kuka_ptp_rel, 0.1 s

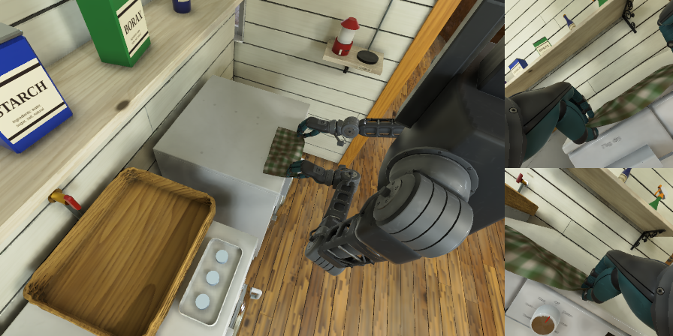R joints -39 32 -2 110 36 -1 -10, 382 -301 21, 49 12 -86, 84 19 51, 0, tips 13 36 126, 22 51 126, 4 51 126, -13 47 121. L joints 8 1 -89 79 -67 -97 104, 311 -83 23, 63 15 -76, -74 -18 -65, 18, tips 15 -26 124, 21 -62 125, 4 -58 125, -12 -61 122. Torso joints 503. Base. Camera 188 552 860, 26 -53 -80, -83 -54 9

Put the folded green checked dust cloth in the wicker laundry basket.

L: PTP_REL {A1 -0.04, A2 -0.06, A3 -0.02, A4 -0.18, A5 -0.03, A6 0.01, A7 0.12}
L: GRIP(10.6)
L: SET_thumb({thumb_x 0.0, thumb_y -1.7, thumb_z 0.2})
L: SET_index({index_x 0.0, index_y 1.7, index_z 0.0})
L: SET_middle({middle_x 0.0, middle_y 2.6, middle_z -0.1})
L: SET_ring({ring_x 0.0, ring_y 1.6, ring_z 0.0})
